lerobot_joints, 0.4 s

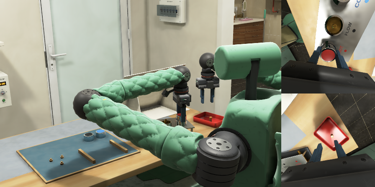R joints 117 97 -96 133 -78 107 84, 450 -520 121, 0 0 -100, -71 -71 0, 40. L joints 99 0 -84 110 101 -92 157, 473 -281 101, 0 0 -100, 73 -68 0, 46. Torso joints 506. Camera -335 1214 737, 55 -79 -29, -83 -56 -3
{"right_j1.pos": 117.2, "right_j2.pos": 96.5, "right_j3.pos": -96.1, "right_j4.pos": 133.5, "right_j5.pos": -78.0, "right_j6.pos": 107.0, "right_j7.pos": 83.9, "right_grip.pos": 36, "left_j1.pos": 99.5, "left_j2.pos": 0.2, "left_j3.pos": -84.3, "left_j4.pos": 109.6, "left_j5.pos": 100.6, "left_j6.pos": -91.8, "left_j7.pos": 157.3, "left_grip.pos": 42, "t1.pos": 506.2}

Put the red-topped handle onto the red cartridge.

{"right_j1.pos": 117.2, "right_j2.pos": 96.5, "right_j3.pos": -96.1, "right_j4.pos": 133.5, "right_j5.pos": -78.0, "right_j6.pos": 107.0, "right_j7.pos": 83.9, "right_grip.pos": 36, "left_j1.pos": 99.4, "left_j2.pos": 0.2, "left_j3.pos": -84.4, "left_j4.pos": 109.5, "left_j5.pos": 100.6, "left_j6.pos": -91.8, "left_j7.pos": 157.3, "left_grip.pos": 60, "t1.pos": 506.2}
